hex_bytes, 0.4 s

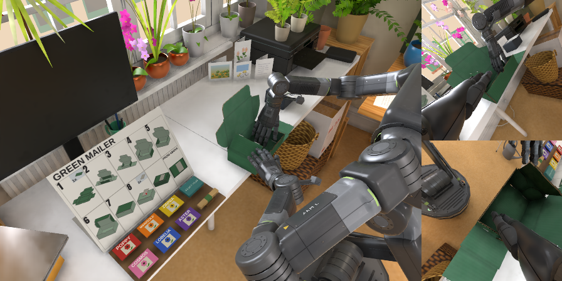R 261 829 941, 29 87 39, -54 49 -69, 29, tips 56 104 74, 27 143 97, 5 153 102, -18 145 97, -40 123 85. L 190 816 651, -7 94 34, 21 35 -92, 30, tips 56 -104 74, 27 -144 97, 3 -154 100, -17 -142 101, -40 -123 85. Base. Camera 1609, -1 69 72, 100 2 0

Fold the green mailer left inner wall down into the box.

800800800800800800BBD80080080080080080080080080080080080080080080086A7DF8347637F7805B2280080080080080080080C801807800800800800800800800800800
